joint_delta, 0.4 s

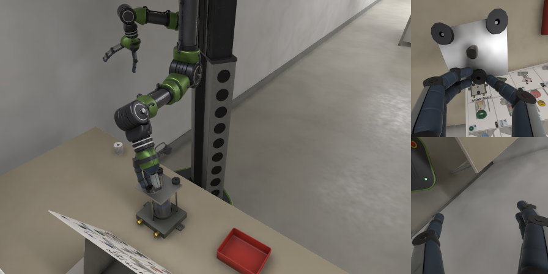R joints 0 -40 142 0 -111 0, 270 -220 272, 52 0 -85, 85 0 52, 126, tips 0 -75 146, 12 74 147, -12 74 147. L joints 44 -3 100 -35 -77 -118, 323 546 186, 0 1 -100, -25 97 1, 22, tips 0 19 142, 12 -20 144, -12 -20 144. Torso joints 816. Base. Camera 442 1222 882, -33 -73 -59, -92 38 4

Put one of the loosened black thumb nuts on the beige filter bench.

R498500500500500502500i500500500m500500500 L500500500500500500515t500508503i500493502m500494502 B500500500
